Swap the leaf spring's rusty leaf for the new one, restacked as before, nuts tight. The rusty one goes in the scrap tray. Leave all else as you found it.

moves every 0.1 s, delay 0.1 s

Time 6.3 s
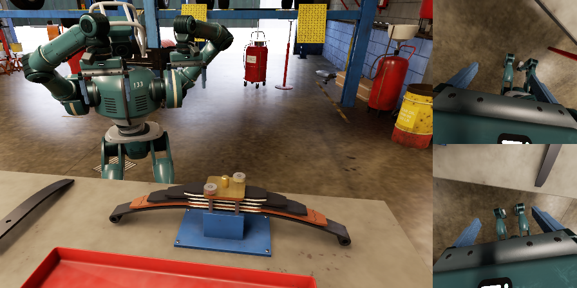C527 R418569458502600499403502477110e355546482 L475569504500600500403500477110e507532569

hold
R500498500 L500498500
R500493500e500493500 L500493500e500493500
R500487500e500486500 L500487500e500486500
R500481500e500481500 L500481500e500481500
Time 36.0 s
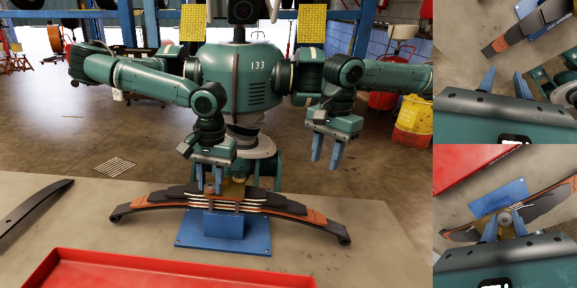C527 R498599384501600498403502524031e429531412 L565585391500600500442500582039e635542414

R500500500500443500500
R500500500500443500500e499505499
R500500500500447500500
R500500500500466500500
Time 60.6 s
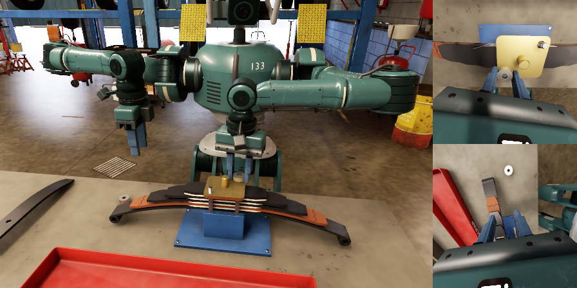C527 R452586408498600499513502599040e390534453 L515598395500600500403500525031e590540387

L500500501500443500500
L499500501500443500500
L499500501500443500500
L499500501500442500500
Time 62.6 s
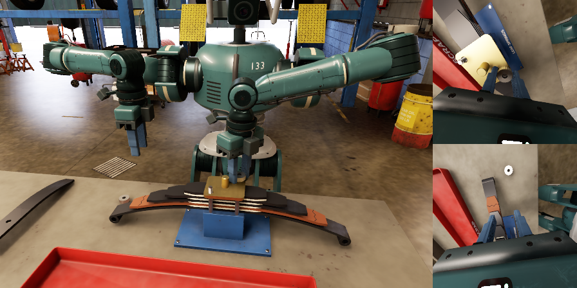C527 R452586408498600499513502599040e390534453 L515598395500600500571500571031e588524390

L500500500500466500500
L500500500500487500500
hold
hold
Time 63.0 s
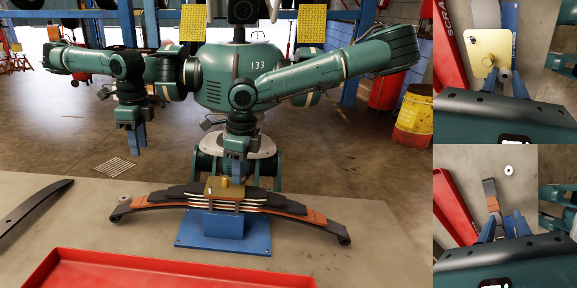C527 R452586408498600499513502599040e390534453 L515598395500600500537500593031e587521391

L500500500500523500514
L500500500500546500508
L500500499500556500500
L500500500500557500500
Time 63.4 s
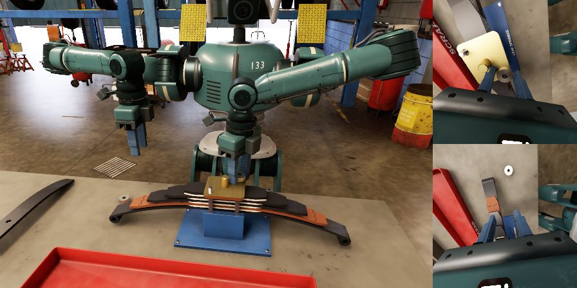C527 R452586408498600499513502599040e390534453 L515598395500600500572500569039e587523391

L500500500500557500500
L500500500500557500500
L500501500500557500500e501507498
L500500500499557500500
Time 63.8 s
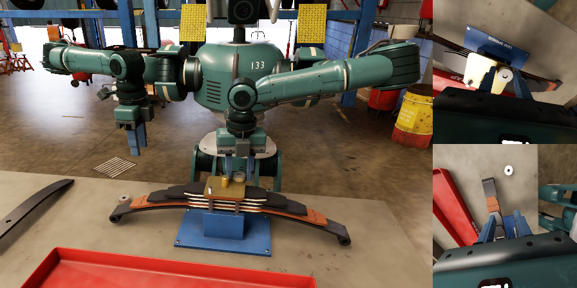C527 R452586408498600499513502599040e390534453 L515598395500600501600500494039e589528389

L500500500499557500500
L500500500500557500500
L500500500500557500500
L500500500500557500500
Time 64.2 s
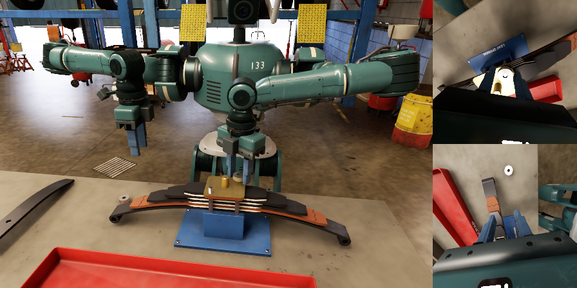C527 R452586408498600499513502599040e390534453 L515598395500600500562500422039e589531388

L500500500500557500500e501505499
L500501500500557500500
L500500500500557500500
L500500500500557500500
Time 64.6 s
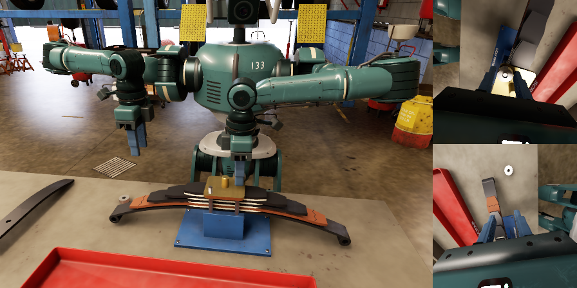C527 R452586408498600499513502599040e390534453 L515598395500600500495500400039e589534388

L500500500500557500500
L500500500500557500500e500505499
L500500500500556499500
L500500500500556500500
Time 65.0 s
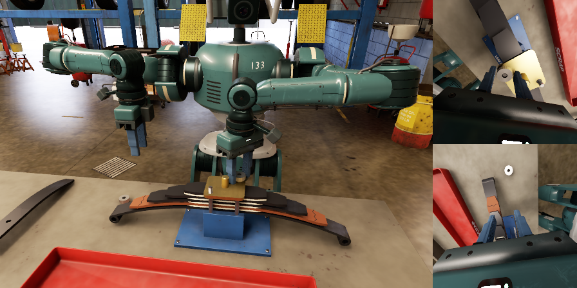C527 R452586408498600499513502599040e390534453 L515598395500600500416500445039e590537387

L500500500500557500500
L500500500500557500500e500502500
L500501500500557500500
L500500500500557500500
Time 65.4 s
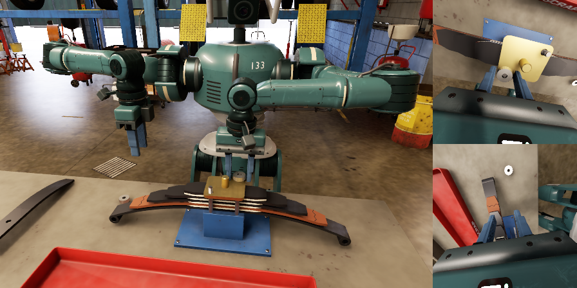C527 R452586408498600499513502599040e390534453 L515598395500600500401500514039e590539387

L500500500500557500500
L500500500500557500500
L500500500500557499500
L500500500500553500479e500500500
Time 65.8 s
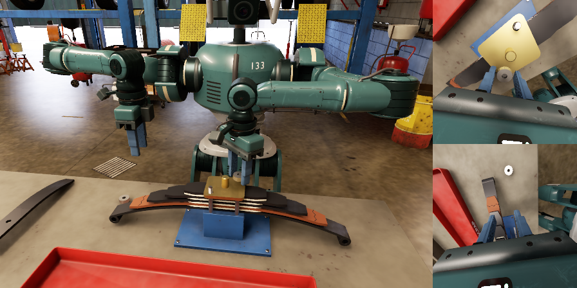C527 R452586408498600499513502599040e390534453 L515598395500600500453500589039e590542386

L499500500500534500500
L500500500499511500500
L500500500500481500500
L500500500500456500500
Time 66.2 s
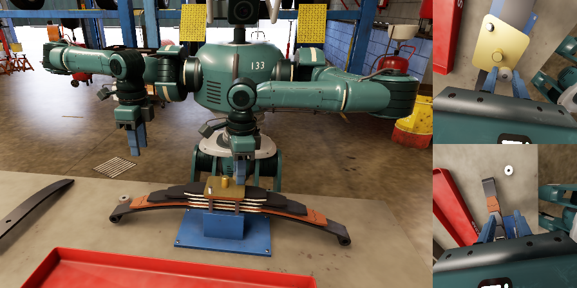C527 R452586408498600499513502599040e390534453 L515598395500600500489500599030e590542386

L500500500500444500500
L500500500500443500500
L500500501500443500500
L500500501500442500500e499493501
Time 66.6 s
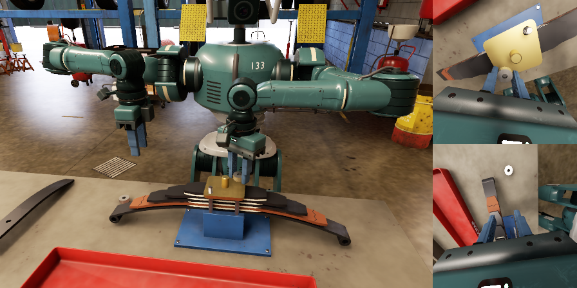C527 R452586408498600499513502599040e390534453 L515598395500600500422500562030e590541386

L500500501500443500500
L500500501500443500500
L500500501500442500500
L499500501500443500500
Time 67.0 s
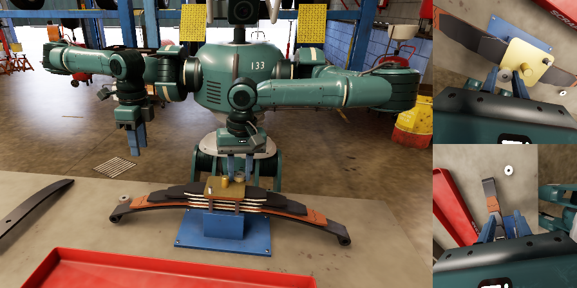C527 R452586408498600499513502599040e390534453 L515598395500600500400500494030e590539387

L499500501500443500500e499492501
L499500501500443500500
L499500501500443500500
L499500501500443500500
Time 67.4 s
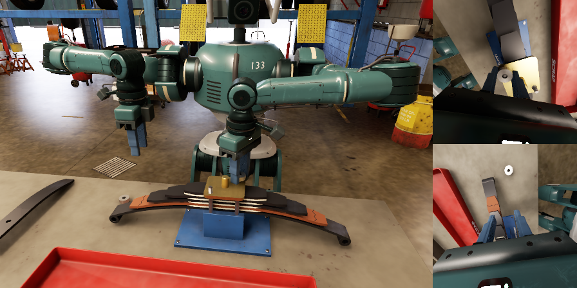C527 R452586408498600499513502599040e390534453 L515597395500600500438500421030e590536387

L499500500500443500500e499491502
L499500500500443500500
L499500500500442500500
L499500500500442501500
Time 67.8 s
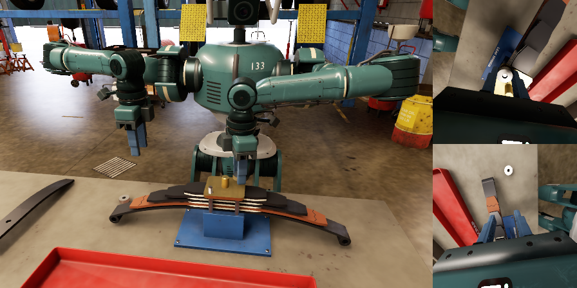C527 R452586409498600499513502599040e390534453 L515597395500600500526500404030e589533388

L499500500500443501500
L499500500500443500500e498490502
L499500500500443500500
L499500500500443500500
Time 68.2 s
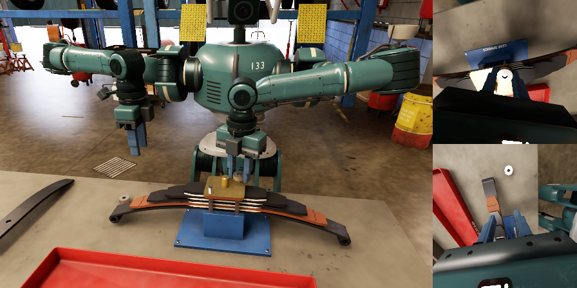C527 R452586408498600499513502599040e390534453 L515597395500600500589500455030e589530389

L499500500500443500500
L499500500500442500500
L499500500500443500500e497487504
L499500500500443500500
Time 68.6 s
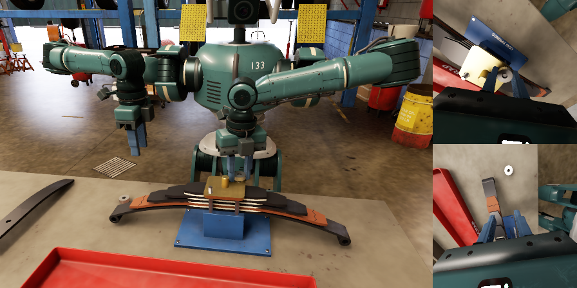C527 R452586408498600499513502599040e390534453 L515597395500600500593500536030e588527389

L500500500500443500500
L500500500500446500500
L500500500500466500500
L500500500500487500500
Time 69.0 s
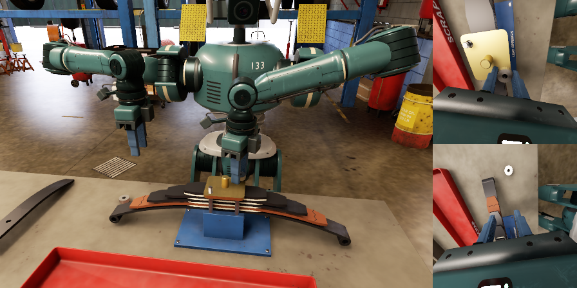C527 R452586408498600499513502599040e390534453 L515597395500600500547500588030e587521391

hold
hold
L500500500500523500515
L500500500500546500509
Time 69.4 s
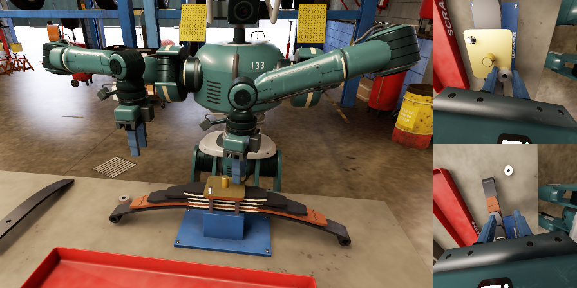C527 R452586408498600499513502599040e390534453 L515597395500600500540500592030e587521391

L500500500500556500500
L500500500500556500500
L500500500500557500500
L500500500500557500500e501507498
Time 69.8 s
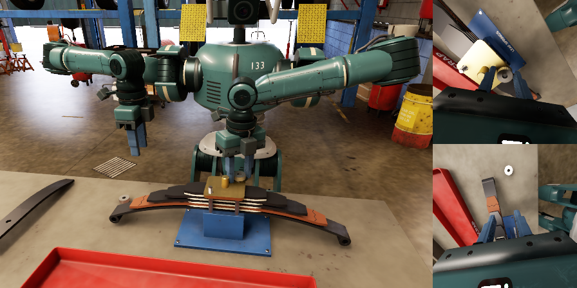C527 R452586408498600499513502599040e390534453 L515597395500600500594500535039e588526390

L500501500500557500500
L500500500500557500500
L500500500500557500500
L500500499500557500500
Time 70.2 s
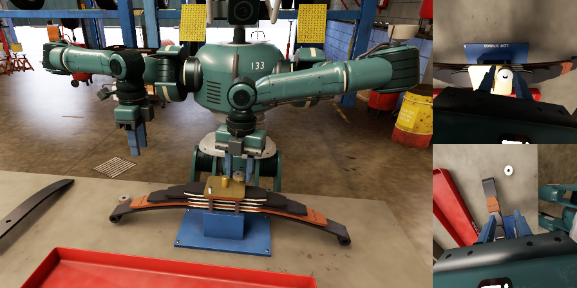C527 R452586408498600499513502599040e390534453 L515597395500600500593500464039e589529389

L500500500500557500500e502506498
L500500500500557501500
L500500500500557501500
L500501500500557500500
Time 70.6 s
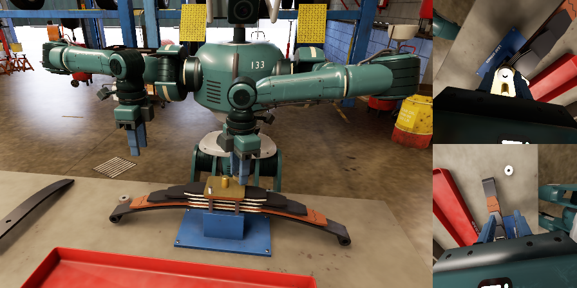C527 R452586408498600499513502599040e390534453 L515597395500600500536500407039e589533388

L499500500500557500500
L500500500500557500500e499505499
L500500500500557500500
L500500500500557500500
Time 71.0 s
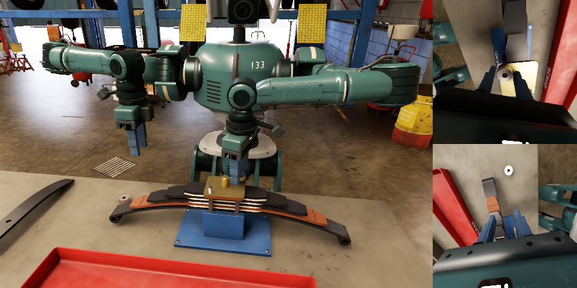C527 R452586408498600499513502599040e390534453 L515597395500600500446500416039e589536387

L500500500500557500500
L500500500500557500500e500502500
L500500500500557500500
L500500500500557500500
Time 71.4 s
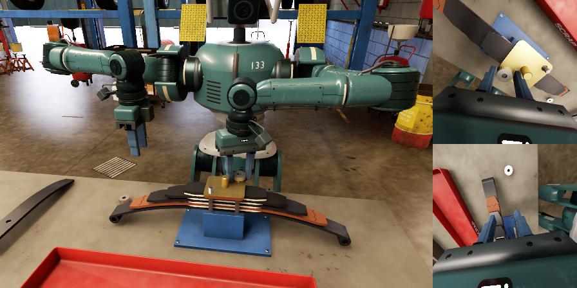C527 R452586408498600499513502599040e390534453 L515597395500600500402500483039e590538387

L500500500500558500500
L500500500500558500500
L500500500500557500500
L500500500500556500500e500501500
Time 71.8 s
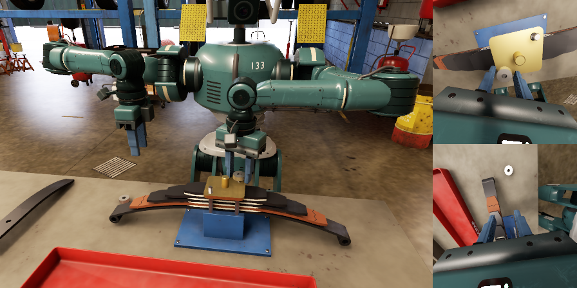C527 R452586408498600499513502599040e390534453 L515597395500600500422500562039e590541386

L500500500500557500500
L500500500500553500479
L500500500500535500500
L500500500500511500500
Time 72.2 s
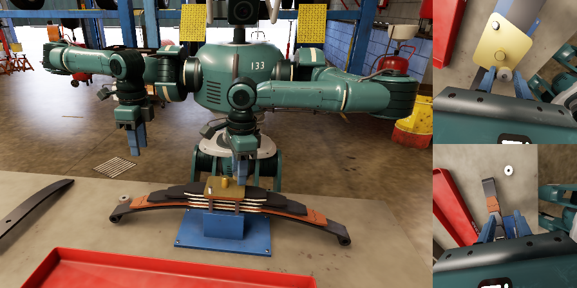C527 R452586408498600499513502599040e390534453 L515597395500600500487500599035e590542386

L500500500500480500500
L500500500500456500500
L500500500500445500500
L500500500500443500500e498492501
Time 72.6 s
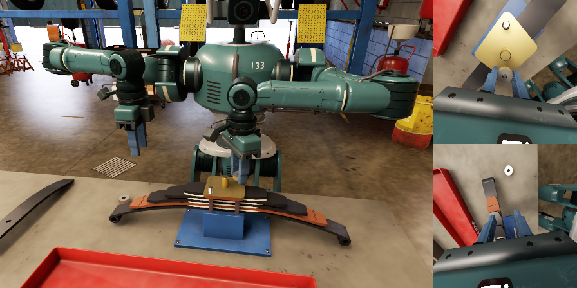C527 R452586408498600499513502599040e390534453 L515597394500600500453500588030e590542386

L500500501500444500500
L500500501500443500500
L500500501500443500500
L500500501500443500500
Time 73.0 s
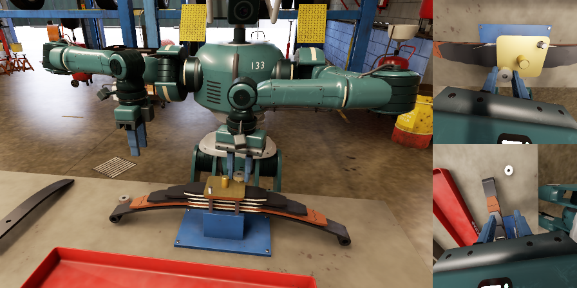C527 R452586408498600499513502599040e390534453 L515597395500600500403500524030e590540387

L500500501500443500500
L499500501500443500500e499492501
L499500501500443500500
L499500501500443500500
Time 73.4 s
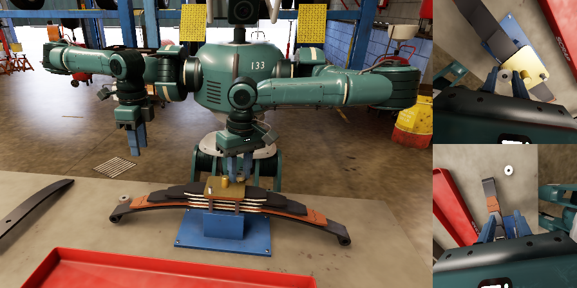C527 R452586408498600499513502599040e390534453 L515597395500600500412500453030e590538387

L499500501500443500500
L499500500500443500500e499493501
L499500500500442500500
L499500500500443500500
